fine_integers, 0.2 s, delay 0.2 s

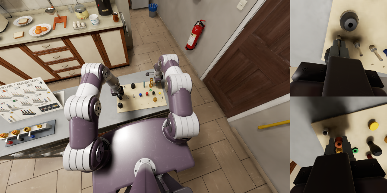R 535 -278 866, 0 0 -100, -99 16 0, 21. L 481 75 883, 0 0 -100, 0 -100 0, 7. Base. Camera 7 -19 1714, 44 -12 -89, -27 -96 0
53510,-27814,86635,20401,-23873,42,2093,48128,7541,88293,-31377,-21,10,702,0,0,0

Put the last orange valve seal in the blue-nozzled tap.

53360,-27730,94668,20401,-23872,24,1620,48099,7590,92630,-31458,-25,41,457,0,-10,0
